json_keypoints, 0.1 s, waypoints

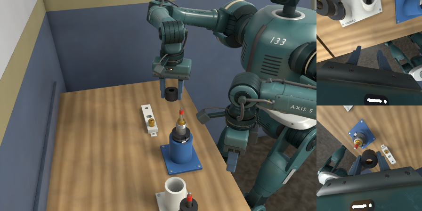R 447 -27 255, 0 -1 -100, 77 -64 1, 42. L 432 261 223, 0 0 -100, -73 -69 0, 47. Base. Camera 815 621 761, -36 -72 -59, -89 46 -3
{"right": {"points": [447.6, -25.9, 374.6, 423.6, -7.0, 254.4, 471.2, -47.1, 254.8]}, "left": {"points": [432.6, 260.6, 342.7, 408.0, 237.9, 222.7, 456.7, 283.9, 222.7]}, "base": [0.0, 0.0, 0.000]}

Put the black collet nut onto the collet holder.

{"right": {"points": [438.1, 16.7, 372.2, 415.4, 30.3, 252.3, 459.7, 2.3, 252.1]}, "left": {"points": [432.4, 260.9, 342.4, 407.8, 237.6, 222.5, 456.5, 283.6, 222.3]}, "base": [-0.2, 0.0, 0.000]}
